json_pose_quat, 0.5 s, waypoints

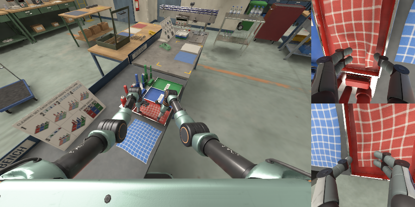R 564 -36 44, -14 27 -95, 88 -41 -25, 50, tips 0 -34 145, 12 33 147, -12 33 146. L 640 110 45, 12 -10 -99, -89 43 -15, 50, tips 0 34 146, 12 -33 147, -12 -33 147. Base. Head 0 52. Camera 131 0 774, 61 0 -79, 0 -100 0
{"right": {"position": [0.564, -0.036, 0.044], "rotation": [0.155, -0.841, -0.519, -0.012], "gripper": 0.050, "thumb": [0.000, -0.034, 0.145], "index": [0.012, 0.033, 0.147], "middle": [-0.012, 0.033, 0.146]}, "left": {"position": [0.640, 0.110, 0.045], "rotation": [0.023, -0.531, 0.844, -0.073], "gripper": 0.050, "thumb": [0.000, 0.034, 0.146], "index": [0.012, -0.033, 0.147], "middle": [-0.012, -0.033, 0.147]}, "base": [0.000, 0.000, 0.000], "head": [-0.001, 0.908]}

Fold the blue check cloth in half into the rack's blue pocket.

{"right": {"position": [0.553, -0.033, 0.065], "rotation": [0.201, -0.836, -0.511, -0.001], "gripper": 0.051, "thumb": [0.000, -0.035, 0.145], "index": [0.012, 0.033, 0.146], "middle": [-0.012, 0.033, 0.147]}, "left": {"position": [0.625, 0.114, 0.064], "rotation": [0.019, -0.534, 0.843, -0.063], "gripper": 0.052, "index": [0.012, -0.034, 0.146]}, "base": [0.000, 0.000, -0.001], "head": [-0.001, 0.910]}
